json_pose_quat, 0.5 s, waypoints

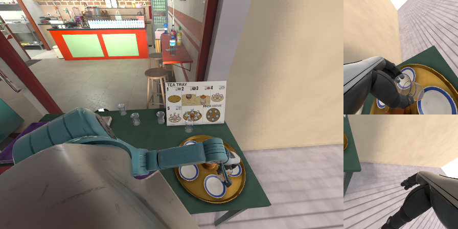R 383 -277 211, 0 0 -100, 100 0 0, 96, tips 15 -12 123, 21 106 124, 4 106 125. L 425 119 121, 0 0 -100, -97 23 0, 46, tips 15 -15 124, 21 -76 125, 4 -76 125. Base. Head 52 42. Camera 85 66 673, 46 59 -67, 79 -62 0
{"right": {"position": [0.383, -0.277, 0.211], "rotation": [0.000, 0.707, 0.707, 0.000], "gripper": 0.096, "thumb": [0.015, -0.012, 0.123], "index": [0.021, 0.106, 0.124], "middle": [0.004, 0.106, 0.125]}, "left": {"position": [0.425, 0.119, 0.121], "rotation": [0.002, 0.622, -0.783, -0.001], "gripper": 0.046, "thumb": [0.015, -0.015, 0.124], "index": [0.021, -0.076, 0.125], "middle": [0.004, -0.076, 0.125]}, "base": [0.000, 0.000, 0.000], "head": [0.908, 0.733]}

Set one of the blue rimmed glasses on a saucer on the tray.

{"left": {"position": [0.497, 0.111, 0.120], "rotation": [0.002, 0.629, -0.778, 0.001], "gripper": 0.031, "thumb": [0.015, -0.024, 0.123], "index": [0.021, -0.070, 0.125], "middle": [0.005, -0.072, 0.124]}}
